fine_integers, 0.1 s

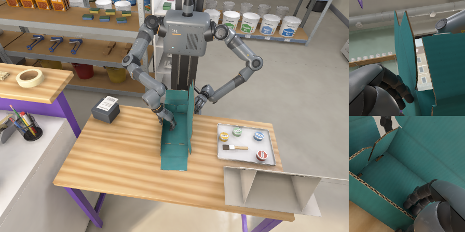R 607 -54 827, 2 -18 -98, -7 98 -19, 40, tips 21 33 123, 27 90 125, 6 89 125, -16 88 121. L 486 94 850, 76 -48 -44, -57 -14 -81, 24, tips 17 -26 123, 25 -67 125, 6 -67 124, -14 -68 121. Base. Camera 1391 76 1752, -68 -6 -73, -13 99 3
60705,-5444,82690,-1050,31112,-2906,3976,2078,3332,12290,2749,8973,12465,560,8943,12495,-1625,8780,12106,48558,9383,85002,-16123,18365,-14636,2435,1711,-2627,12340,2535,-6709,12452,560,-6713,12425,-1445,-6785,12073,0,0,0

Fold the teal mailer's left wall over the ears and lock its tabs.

60608,-5582,82042,-1007,31160,-3109,2264,2278,4532,11890,2722,8942,12458,560,8693,12580,-1638,8720,12096,48648,9363,84934,-16124,18369,-14612,2499,1711,-2636,12348,2534,-6807,12473,560,-6731,12432,-1484,-6810,12077,2,2,-2
